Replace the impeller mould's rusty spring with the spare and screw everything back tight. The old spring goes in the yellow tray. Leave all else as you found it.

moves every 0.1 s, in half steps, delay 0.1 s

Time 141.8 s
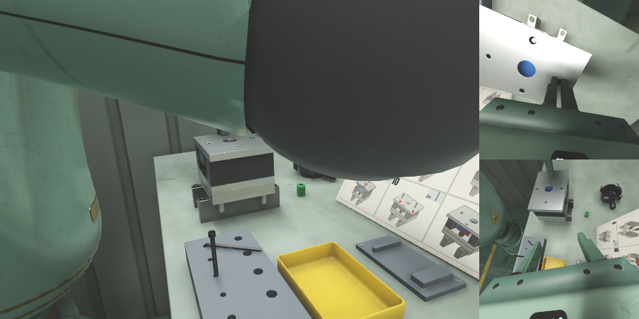C516 R532511357458570557581500559069e511495272 L488532418500600500446500584009e442482474

L497500497500394500500
L497500497497394501500
L497498495497396501500
L497498495500396500500
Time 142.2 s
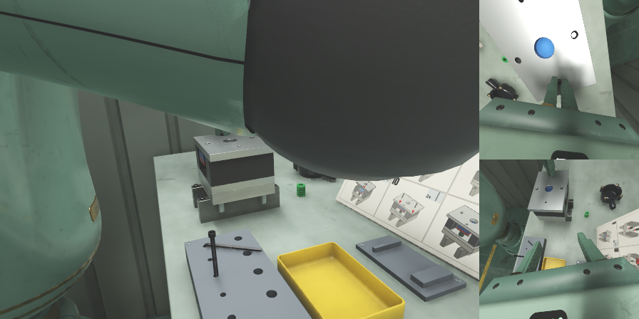C516 R531511357458570557581500559069e511495272 L488532418500600500401500510009e442474474

L499498496500396500500
L499498497498396499500
L499498497498394499500
L499498497500394500500
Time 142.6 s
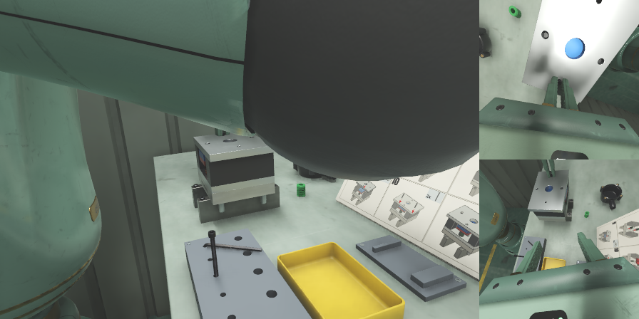C516 R531511357458570557581500559069e511495272 L488531418500600500417500444009e442470474

L499498497500396500500e504482495
L501498498500396500500
L501498498498396499500
L501498498498396499500
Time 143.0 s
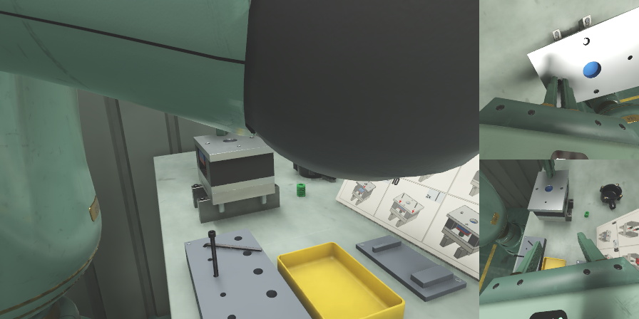C516 R531511357458570557581500559069e511495272 L488531418500600501483501402009e442465473

L501498498500396500500
L501498498500394500500
L501498498500394500500
L499498497500400500500
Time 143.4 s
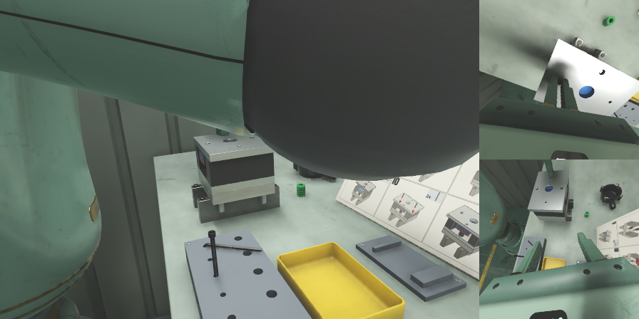C516 R531511357458570557581500559069e511495272 L488531418500600500559500419009e442460472

L499498497500418500500
L501498498500440500500
L501498498500468500500
hold
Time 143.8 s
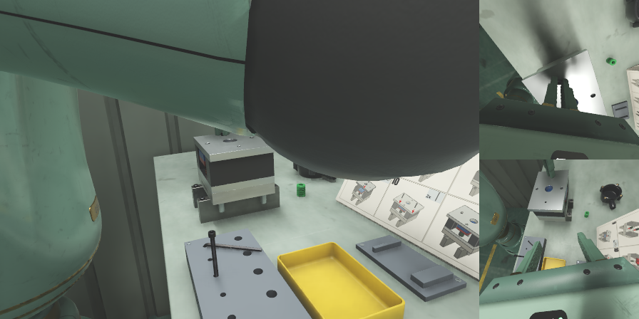C516 R531511357458570557581500559069e511495272 L488531418499600500595501469009e443455471

hold
L499498497501502498514
L499498497501502498507
L500500500500504500500
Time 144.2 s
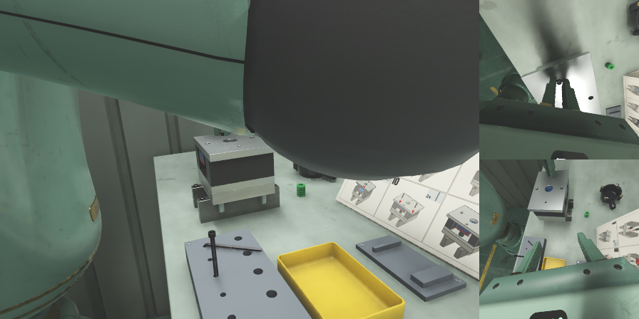C516 R532511357458570557581500559069e511495272 L488531418500600500596500473023e443455470

L499500502500522500500
L497498501500546500500
L498498499500574500500
L499500497500596500500
